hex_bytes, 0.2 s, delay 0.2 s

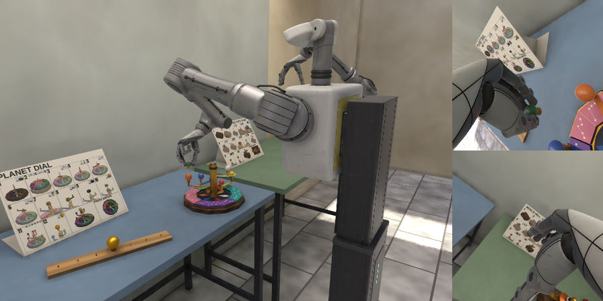R 336 90 1670, 0 100 0, -80 0 60, 104, tips 9 -10 133, 25 112 135, 7 113 135, -11 113 131. L -171 408 1328, 3 93 -38, 99 2 11, 14, tips 16 -34 134, 26 -64 135, 6 -64 135, -11 -47 60. Base. Camera 611, 0 26 97, 100 1 0

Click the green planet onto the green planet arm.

80080080080080080000080080080080080080080080080080080080097C9657628598028F4FEF800800800800800800800800800800800800800800800
